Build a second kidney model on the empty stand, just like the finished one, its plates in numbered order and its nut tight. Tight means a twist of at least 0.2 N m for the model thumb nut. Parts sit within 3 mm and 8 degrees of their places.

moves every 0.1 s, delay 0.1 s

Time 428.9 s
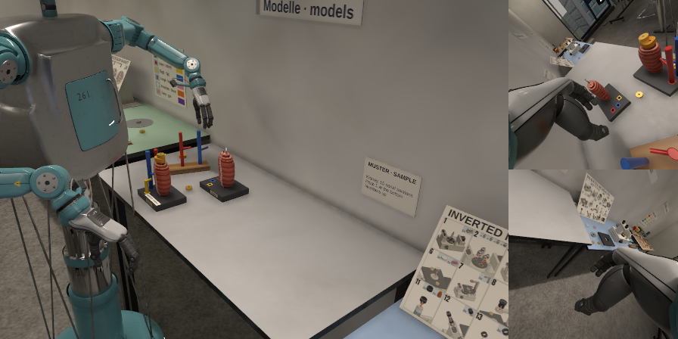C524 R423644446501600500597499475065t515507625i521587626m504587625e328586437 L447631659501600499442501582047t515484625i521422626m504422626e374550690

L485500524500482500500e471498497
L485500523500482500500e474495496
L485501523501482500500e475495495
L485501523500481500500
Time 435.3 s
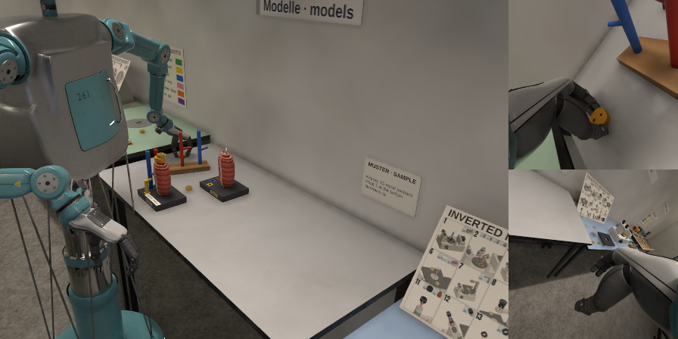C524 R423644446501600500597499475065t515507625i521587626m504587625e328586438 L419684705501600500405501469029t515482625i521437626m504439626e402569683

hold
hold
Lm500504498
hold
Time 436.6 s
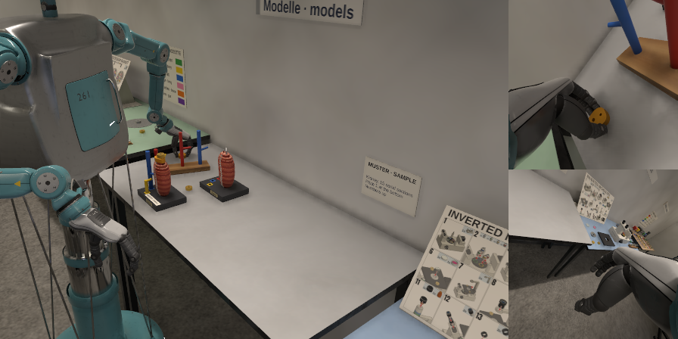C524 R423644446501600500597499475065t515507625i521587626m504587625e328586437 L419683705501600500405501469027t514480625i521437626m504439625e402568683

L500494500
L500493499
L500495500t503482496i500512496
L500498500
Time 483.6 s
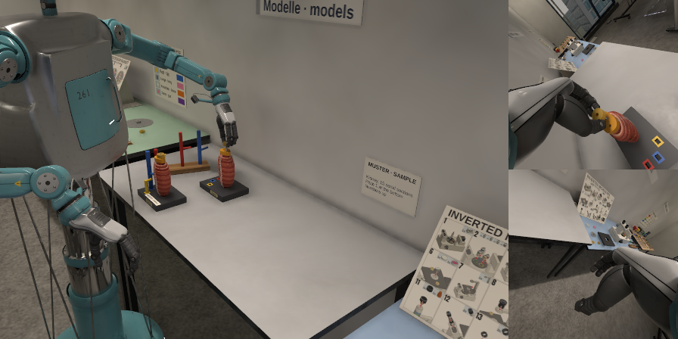C524 R423644446501600500597499475065t515507625i521587626m504587625e328585438 L474636617501600499446501584019t516472624i521436625m504440625e407570680

hold
L500502500
L500502499
L500502499
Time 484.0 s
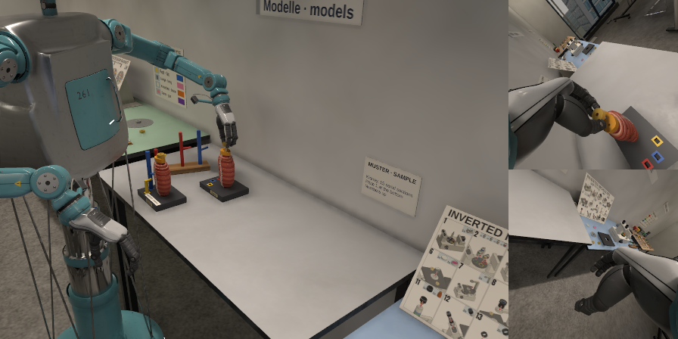C524 R423644446501600500597499475065t515507625i521587626m504587625e328585438 L474637617501600499446501584019t516472624i521436625m504440625e407570680

L500501500
L500501500
L500502501
hold
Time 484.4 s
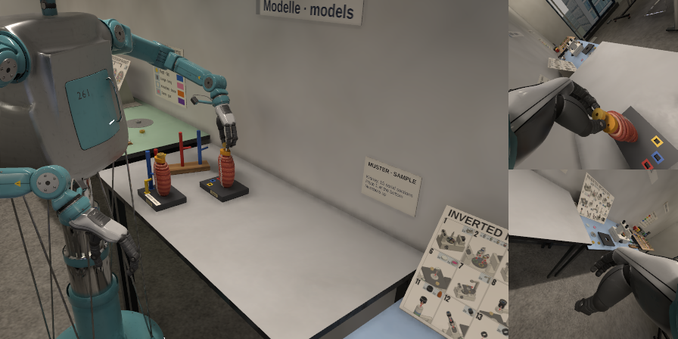C524 R423644446501600500597499475065t515507625i521587626m504587625e328585438 L474638617501600499446501584019t516472624i521436625m504440625e407571680

hold
hold
L500501500
hold
hold
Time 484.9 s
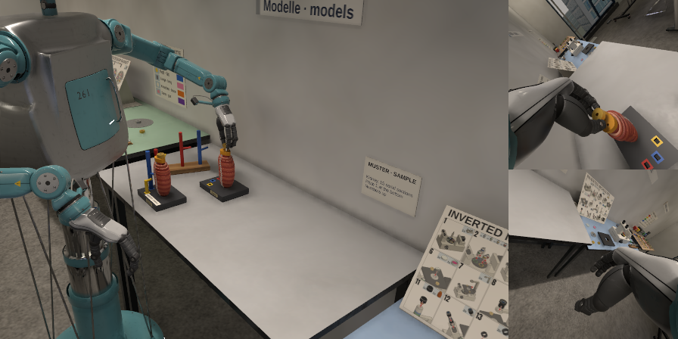C524 R423644446501600500597499475065t515507625i521587626m504587625e328585438 L474638617501600499446501584019t516472624i521436625m504440625e407571680

hold
L500501500
hold
hold
hold
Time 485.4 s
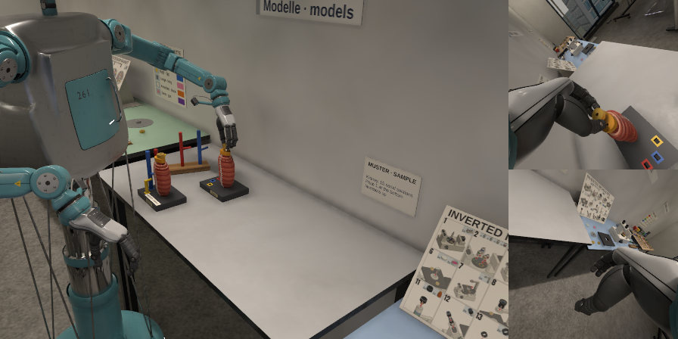C524 R423644446501600500597499475065t515507625i521587626m504587625e328585438 L474638617501600499446501584019t516472624i521436625m504440625e407571679

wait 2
L500501500
L500502500
hold
L499501500t499495499
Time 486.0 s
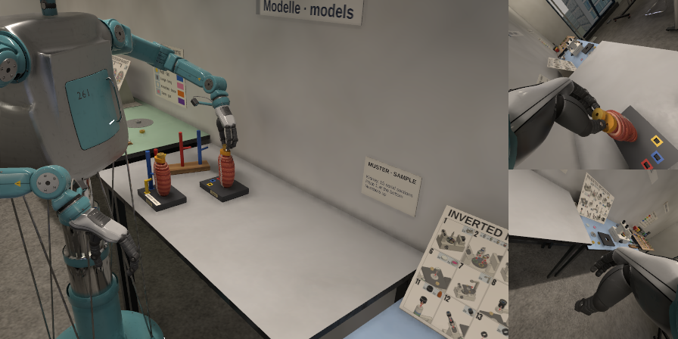C524 R423644446501600500597499475065t515507625i521587626m504587625e328585438 L474639617501600499446501584019t516472624i521436625m504440625e407572679

hold
hold
hold
L500501501
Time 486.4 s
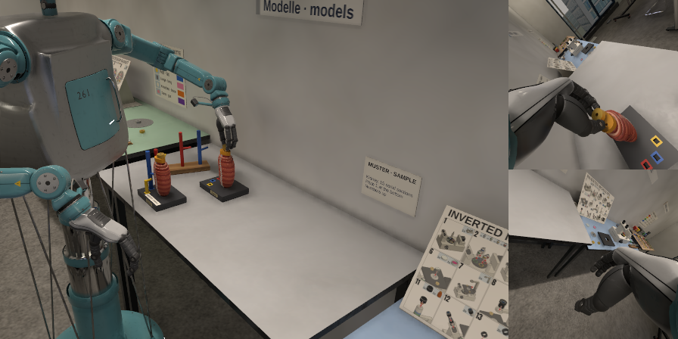C524 R423644446501600500597499475065t515507625i521587626m504587625e328585438 L474639617501600499446501584019t514472624i521436625m504440625e407572679

hold
L500501500
L500501500t501495499m500502499
L500501501
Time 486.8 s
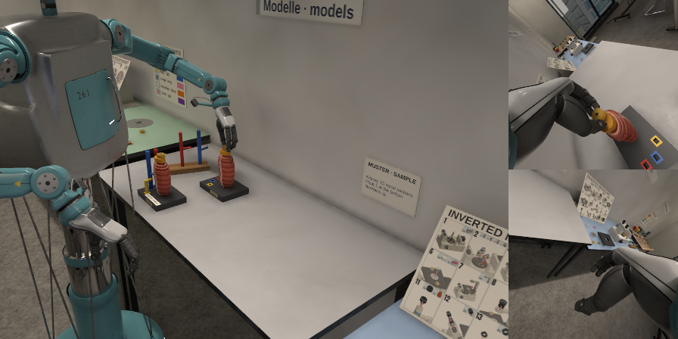C524 R423644446501600500597499475065t515507625i521587626m504587625e328585438 L474640617501600499446501584019t515472624i521435625m504440625e407572679

Lt501496499
hold
Lt501495499i500505499
Lt501494499
Li500506499
L500501500
L500501500500503500500
L500501500500507500500
L500501500500511500500
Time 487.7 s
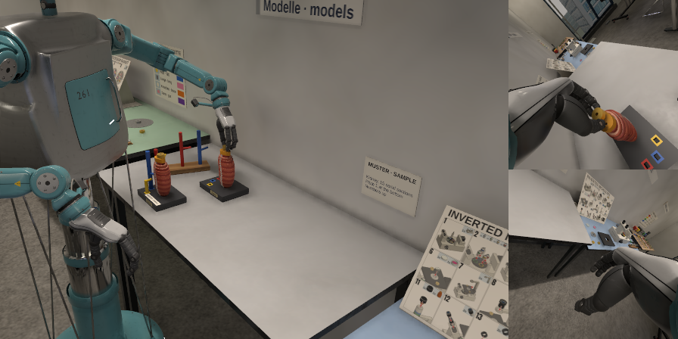C524 R423644446501600500597499475065t515507625i521587626m504587625e328585438 L474640617501600499450501587019t515471624i522435626m504440625e408572679

L500501500500513500500
L500501500500516501500
L500502500500518501500
L499502500500519500500
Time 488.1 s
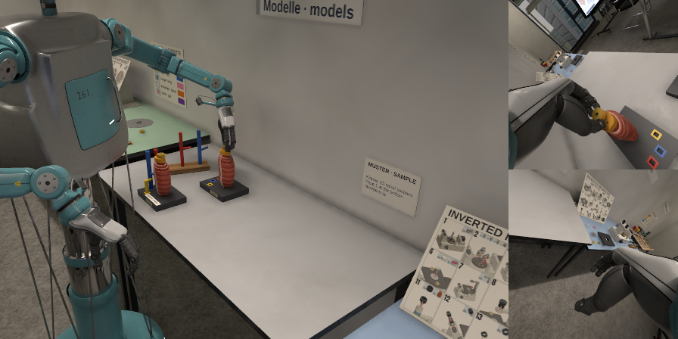C524 R423644446501600500597499475065t515507625i521587626m504587625e328585438 L474640617500600499471501596018t515471624i522435626m504440625e410576676

L499502500500519500500
L499501500500520500500
L500501500500520500500
L500501500501519500500
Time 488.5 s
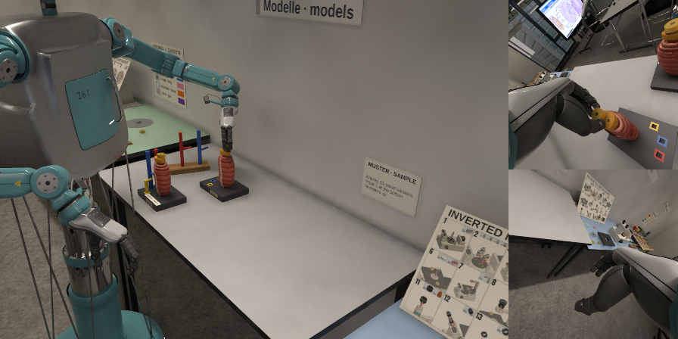C524 R423644446501600500597499475065t515507625i521587626m504587625e328585438 L474640617500600498499502600018t515471624i522436626m504440625e415579672

L500501500501519500500
L500501500500519500500
L500501500500519501500t501495499
L500501500501519500500t501494498
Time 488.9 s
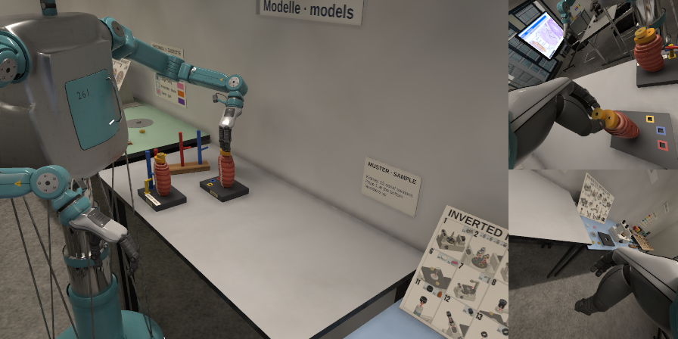C524 R423644446501600500597499475065t515507625i521587626m504587625e328585438 L474640616500600498527502596018t515471624i522436626m504440625e420581666

L500501500501519500500t501495499
L500501500500519500500t501494499
L500501500500519500500
L500501500501519500500
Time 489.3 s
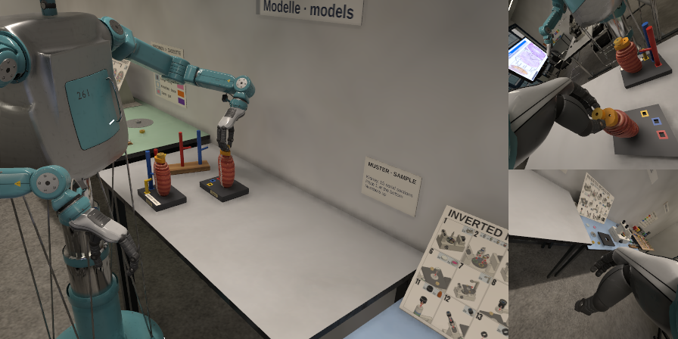C524 R423644446501600500597499475065t515507625i521587626m504587625e328585438 L474640616499600498552502585019t516472624i522436626m504440625e426582661

L500501500501519500500
L500501500500519500500
L500501500500519500500
L500501500501519500500
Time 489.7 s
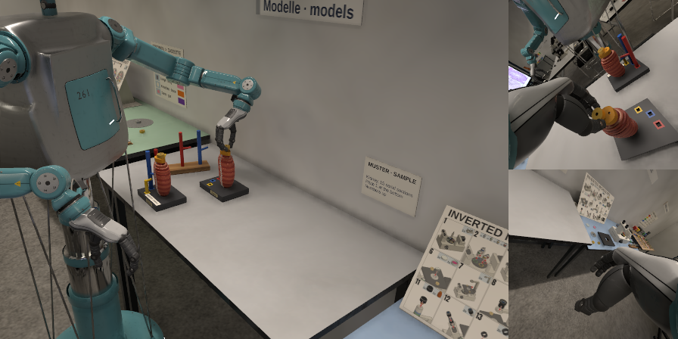C524 R423644446501600500597499475065t515507625i521587626m504587625e328585438 L474640616499600499574502567019t516472625i522436626m504440625e431581655

L500501500501519500500
L500501500500519500500
L499501500500519500500e510495492
L499501499500519500500e511491494
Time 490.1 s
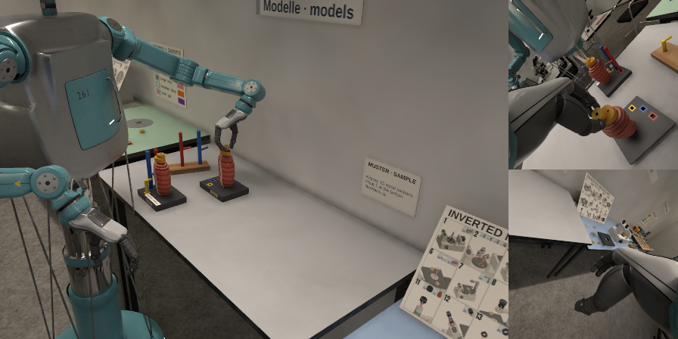C524 R423644446501600500597499475065t515507625i521587626m504587625e328585438 L474640616499600499588501547018t516472625i522436626m504440625e434581651

L500501500500519500500e512488494
L500501500500519500500e510489493
L500501500500519500500e509490493
L500501500500519500500e509489493
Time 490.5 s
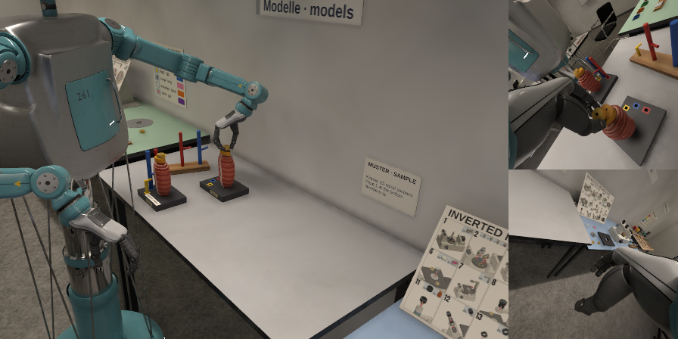C524 R423644446501600500597499475065t515507625i521587626m504587625e328586438 L474640616499600500599501517018t516472625i522436626m504441625e440576648

L500501500501519500500e509489494
L500501500500519500500e507490494
L500501500500519500500e506491494
L500501500500519500500e506491495
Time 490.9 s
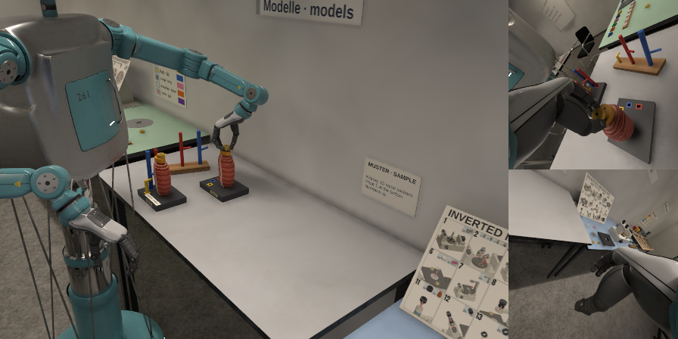C524 R423643446501600500597499475065t515507625i521587626m504587625e328585438 L473640616499600500599501489018t516472625i522436626m504441625e443571645

L500501500500519500500t500496499i499504499m500500501e506490496
L500501500500519500500t500495498i499505498e504492496
L500501500500519500500t500494498e503495496
L500501500500519500500i500506498m500501499e504493496
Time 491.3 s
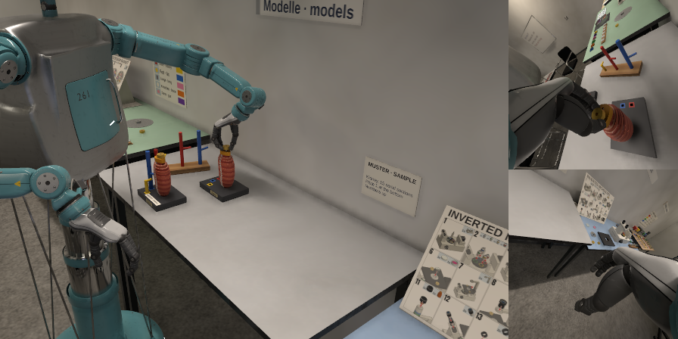C524 R423643446501600500597499475065t515507625i521587626m504587625e328586437 L473640616499600501592501461019t516472624i521436625m504440626e445568643

L500500500500519500500e504491497
L500500500500519500500t499495499i500505499
L500501500500519500500t499496499i500504499
L500501500500519500500
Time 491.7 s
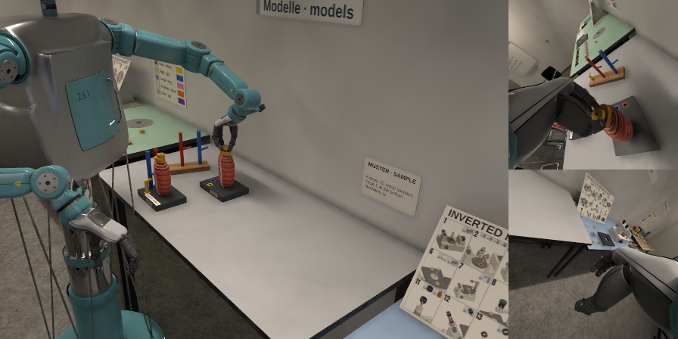C524 R423644446501600500597499475065t515507625i521587626m504587625e328585438 L473640616499600501578501437019t515472624i521436625m504440625e446565643

L500500500500519500500
L500500500500519500500t500495499i500505499
L500500500500518500500
L500500500500518500500t500496500
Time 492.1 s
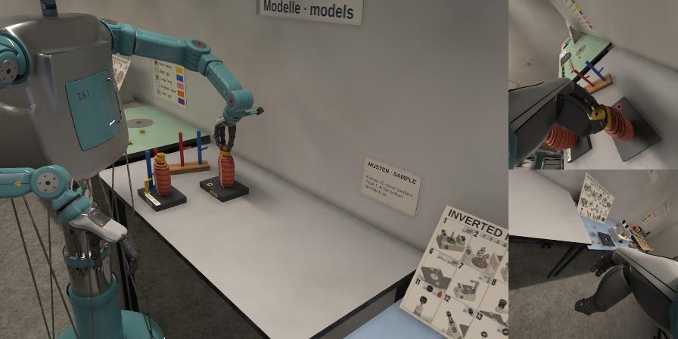C524 R423644446501600500597499475065t515507625i521587626m504587625e328586438 L473640617499600501558502418019t515472624i522436625m504440625e447564643

L500500500500519500500i499504499
L500500500500519500500
L500501500500519500500
L500501500500519500500
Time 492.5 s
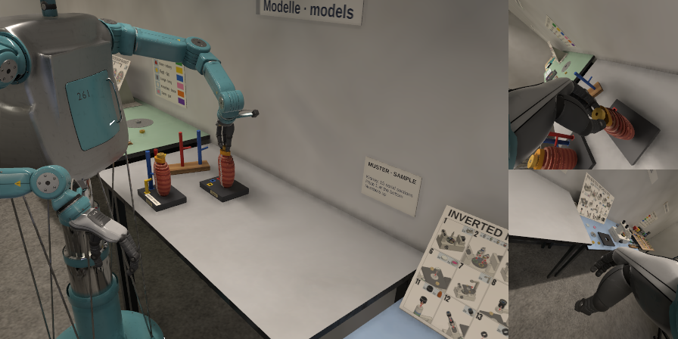C524 R423644446501600500597499475065t515507625i521587626m504587625e328585438 L473640617500600501533501405019t515472625i521435626m504440625e446563645

L500501500500519500500
L500501500500519500500t500495499i500506499
L500500500500519500500t500494499
L500500500500516500500t500494498i500506498
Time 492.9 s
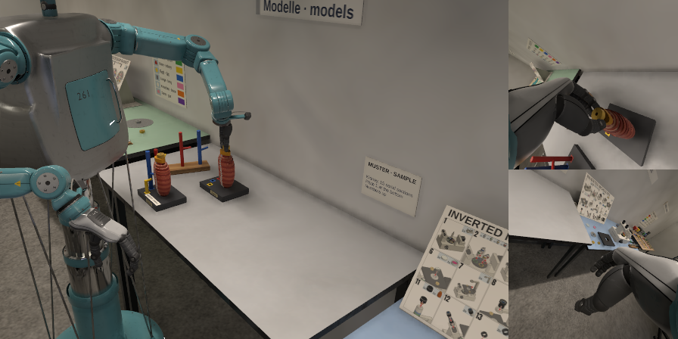C524 R423644446501600500597499475065t515507625i521587626m504587625e328585438 L473640617500600502505502400019t515472625i521436626m504440625e445561647

L500501500500513500500t500495499
L500501500500510500500t500496499i500504499
L500500500500507500500
Li500505499
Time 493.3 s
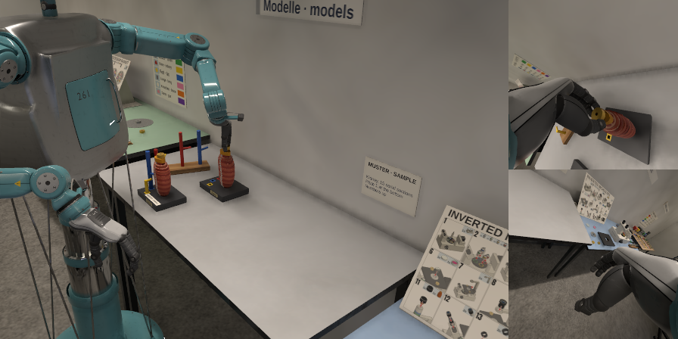C524 R423644446501600500597499475065t515507625i521587626m504587625e328585438 L473640617501600502489502401019t515472624i521435626m504440625e445560649

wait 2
Lt500498500i500502500
Lt500499500i499500500m500501500
Lt500501500i500499500m500499500
Lt500502500i500498500m500498500
Lt500503500i500498500m500497500
Lt500503500i500497500m500497500
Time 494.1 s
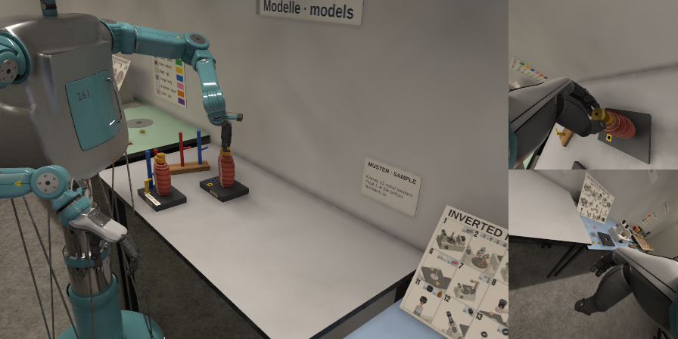C524 R423644446501600500597499475065t515507625i521587626m504587625e328586438 L473640617501600502489502401023t515474625i521433626m504438625e445560649

Lt500507500i500493500m500489500
Lt500505500
Lm500492500
hold
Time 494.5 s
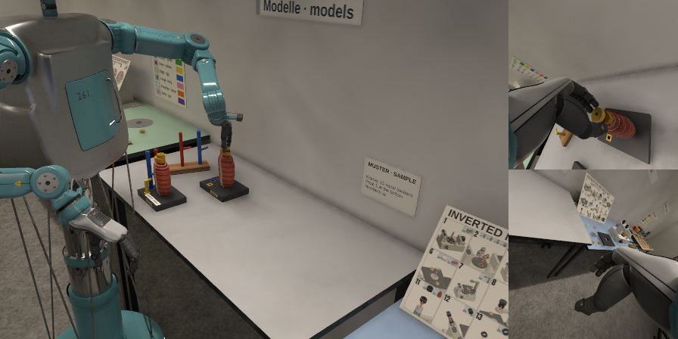C524 R423644446501600500597499475065t515507625i521587626m504587625e328586438 L473640617501600502489502401037t515480625i521427626m504428625e445560649

hold
hold
L501499500499499500500
L502496500499497500500
L502495500499493500500
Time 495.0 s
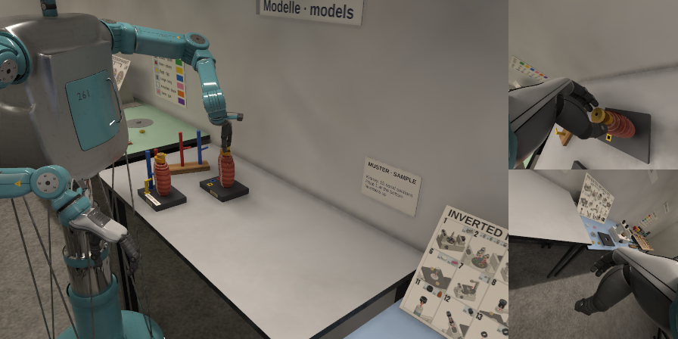C524 R423644446501600500597499475065t515507625i521587626m504587625e328586438 L473639617501600501491501400038t515480625i521426626m504427625e445560649

L501497499499488500500
L500500499500482501500
L500500500500474500500
L500500500500467500500
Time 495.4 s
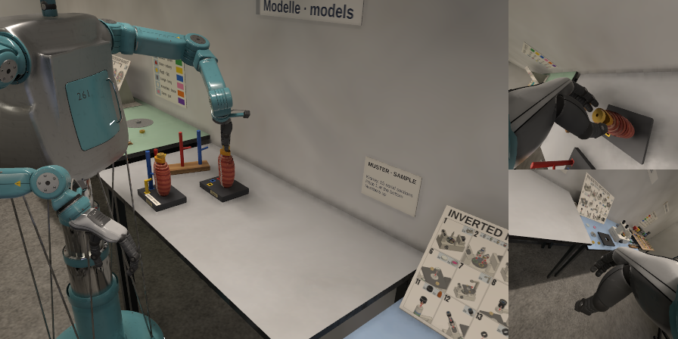C524 R423644446501600500597499475065t515507625i521587626m504587625e328586438 L474639617500600500517500401038t515480625i521426626m504427625e446561647

L500500500500460500500
L499500500500457500500e504500491
L499500500500456500500e504497494
L500500500500455500500e501500498
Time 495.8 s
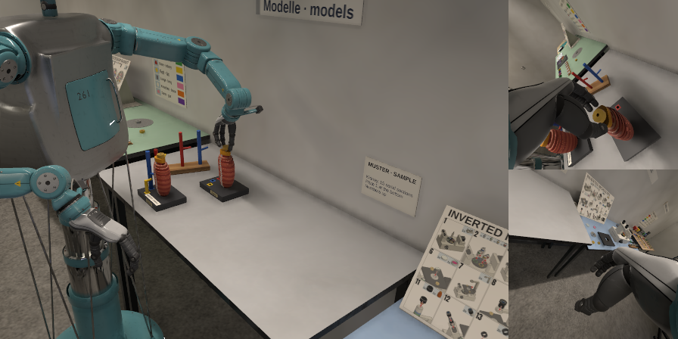C524 R423644446501600500597499475065t515507625i521587626m504587625e328586438 L473639617500600500571500430038t515480625i521426626m504427625e447562644

L500500500499455500500
L500500500499455500500
L500500501500456500500
L501500501500456500500
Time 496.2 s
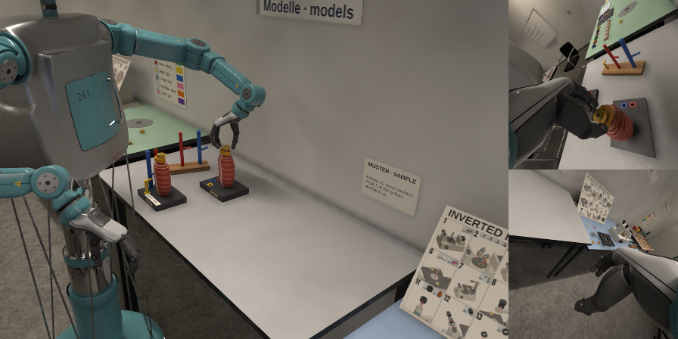C524 R423644446501600500597499475065t515507625i521587626m504587625e328586438 L473639616500600500599500489038t515480625i521426626m504427625e445564646

L501500500500455500500
L500500500500455500500
L499500501499456500500
L500500501499456500500
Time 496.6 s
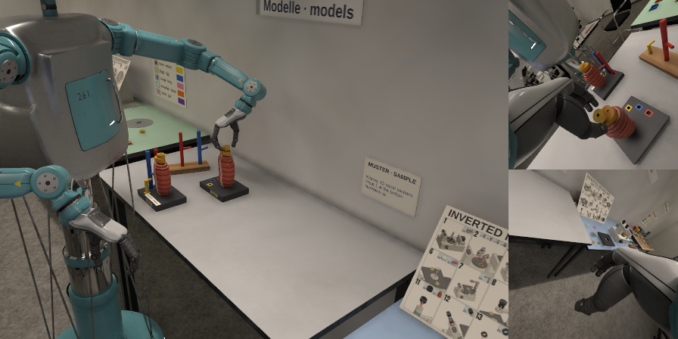C524 R423644446501600500597499475065t515507625i521587626m504587625e328586438 L474639616500600500585500552038t515480625i521426626m504427625e439565656

L500499501500455500500
L500500500500455500500
L499500500499455499500
L499500500499455499500
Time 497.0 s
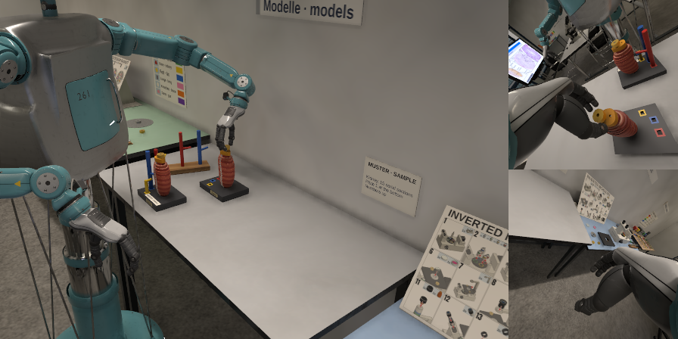C524 R423644446501600500597499475065t515507625i521587626m504587625e328586438 L474639617500600501535499594038t515480625i521426626m504427625e429563669

L499500500500455499500
L499500500500458500500
L500500500499463500500
L499501499499470499500
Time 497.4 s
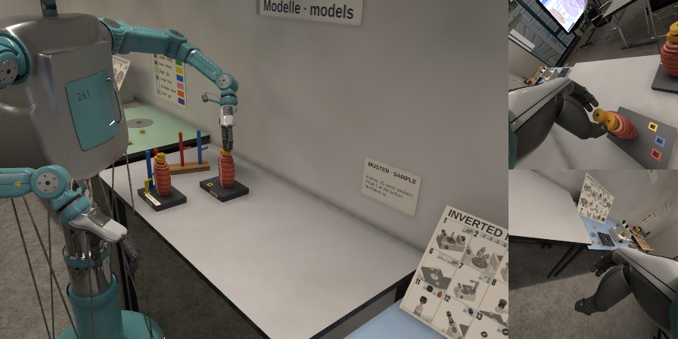C524 R423644446501600500597499475065t515507625i521587626m504587625e328586438 L474638617500600501474499597038t515480625i521426626m504427625e419558677

L499502499500477499500
L499501499500484500500
L499502499499489500500
L500502500499493500500
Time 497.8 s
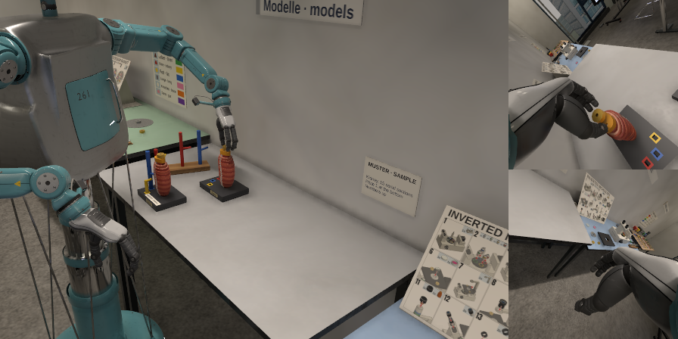C524 R423644446501600500597499475065t515507625i521587626m504587625e328586438 L474639617500600500450500586038t515480625i521426626m504427625e416557679

L500501500500496500500
hold
hold
hold
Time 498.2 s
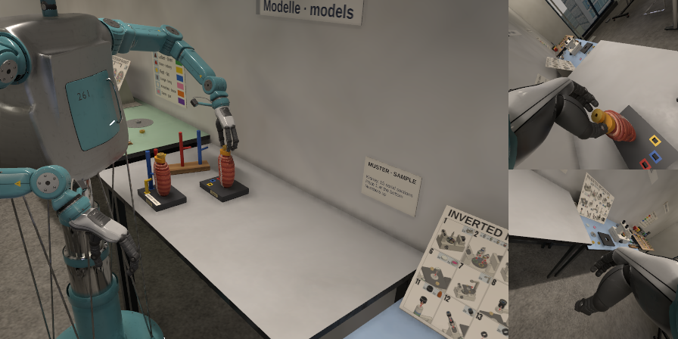C524 R423644446501600500597499475065t515507625i521587626m504587625e328586438 L474639616500600500447500585038t515480625i521426626m504427625e416557680

Lt500493500i500507500m500505500
hold
Lt500493500i500508500m500505500
Lt500494500i500508500m500505500
Lt500495500i500508500m500505500
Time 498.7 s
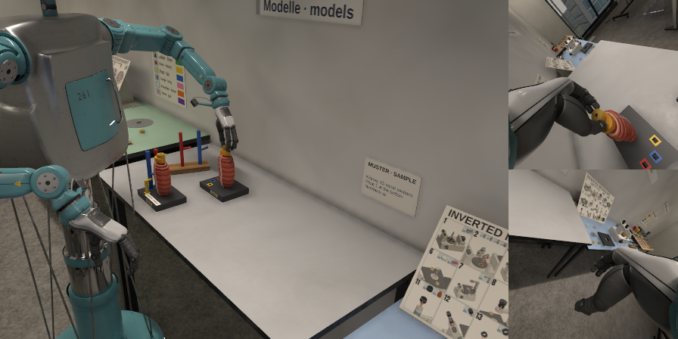C524 R423644446501600500597499475065t515507625i521587626m504587625e328586438 L474639617500600500447500585024t515473625i521435626m504433625e416557680

Lt500500499i500503499m500505500
Lt500500499m500505500
Lm500506500
Lt500496499i499505499m500500499
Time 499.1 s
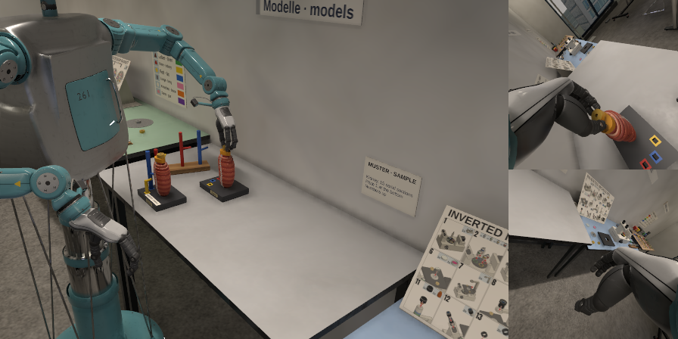C524 R423644446501600500597499475065t515507625i521587626m504587625e328586438 L474639616500600500447500585021t515473624i522436626m504438626e416557680

Lt500492499i499507499m500500499
Lt500493499i499506499
L500500501500501500500t500494499
L500501501500504500500m501502499
L500501501500508500500i500506498
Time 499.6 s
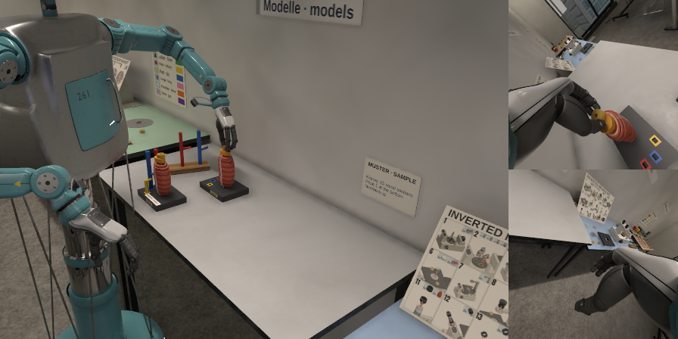C524 R423644446501600500597499475065t515507625i521587626m504587625e328586438 L474639616500600500448500585020t515472625i521437626m504437625e416557680

L500501501500512500500i500507498
L500501500500515500500t500493498m500502499
L500500500500517500500
L500500500500519500500
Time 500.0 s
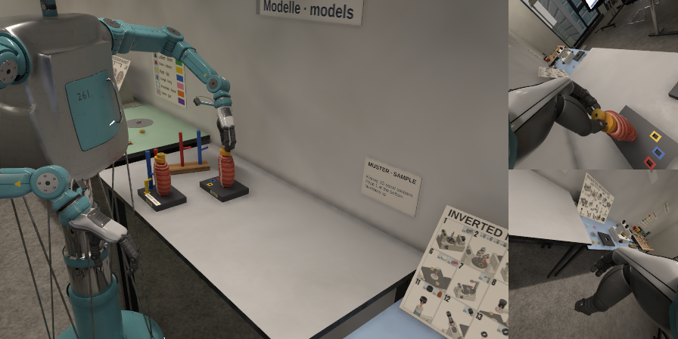C524 R423644446501600500597499475065t515507625i521587626m504587625e328586438 L474640616501600500464500593019t515472624i522437626m504437625e418558678

L500501500500519500500i499507498
L500501500500519500500
L500500500500519500500
L500500500501519500500
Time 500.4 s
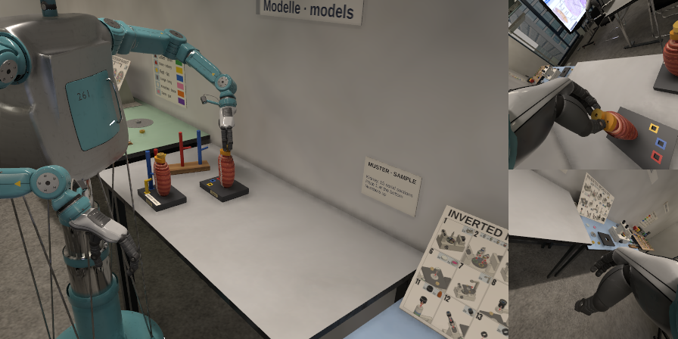C524 R423644446501600500597499475065t515507625i521587626m504587625e328586438 L474640616501600500492500600019t515472624i521437626m504437625e422561675

L501500500501519500500
L501500500500519500500
L500500500500519500500
L500501500500519500500
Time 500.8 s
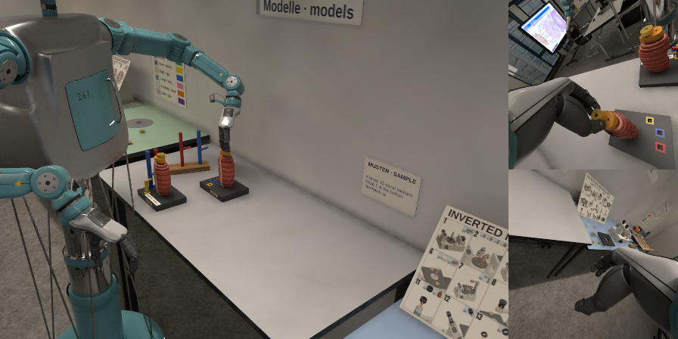C524 R423644446501600500597499475065t515507625i521587626m504587625e328586438 L474640616501600500520500598020t516472624i521437626m504437625e426563671

L500501500500519500500
L501500500501519500500e514501487
L501500500501519500500
L501500500500519500500
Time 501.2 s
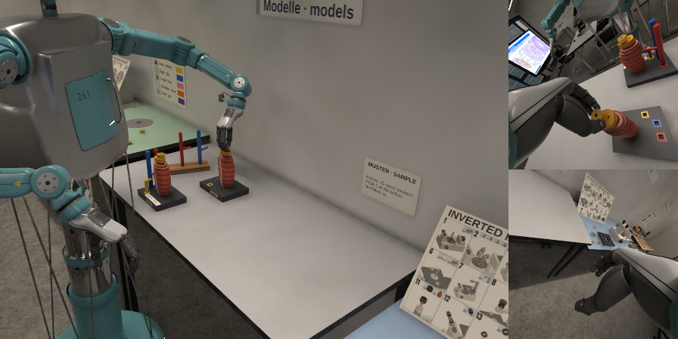C524 R423644446501600500597499475065t515507625i521587626m504587625e328586437 L474640616500600500546500589020t516472624i521437626m504437625e432564666

L501500500500519500500
L501500500501519500500
L501501500501519500500
L501501500500519500500
